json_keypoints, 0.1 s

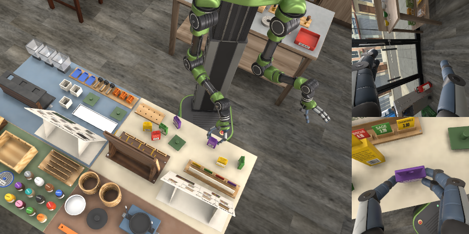R 514 -73 876, 50 -37 -79, -59 -81 0, 50, tips 0 -34 145, 12 36 147, -12 31 146. L 443 523 1060, 67 56 -50, -38 -32 -87, 126, tips 0 75 145, 12 -74 147, -12 -74 147. Base. Camera 1331 -444 2602, -49 6 -87, -1 100 8
{"right": {"points": [454.2, -28.9, 970.4, 534.3, -44.5, 875.7, 493.0, -101.1, 876.0], "thumb": [0.0, -33.9, 145.1], "index": [11.5, 35.6, 146.6], "middle": [-11.5, 31.0, 146.1]}, "left": {"points": [363.1, 456.6, 1119.3, 415.2, 500.2, 996.4, 471.0, 546.5, 1123.2], "thumb": [0.0, 75.2, 145.4], "index": [11.5, -74.1, 146.5], "middle": [-11.5, -74.1, 146.5]}, "base": [0.0, 0.0, 0.000]}

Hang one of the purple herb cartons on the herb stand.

{"right": {"points": [455.5, -34.7, 1001.8, 531.4, -56.2, 907.2, 498.8, -100.9, 907.4], "thumb": [0.0, -23.4, 143.3], "index": [11.5, 22.6, 144.6], "middle": [-11.5, 24.6, 145.3]}, "left": {"points": [363.2, 456.8, 1119.2, 415.3, 500.6, 996.3, 471.0, 546.7, 1123.2]}}
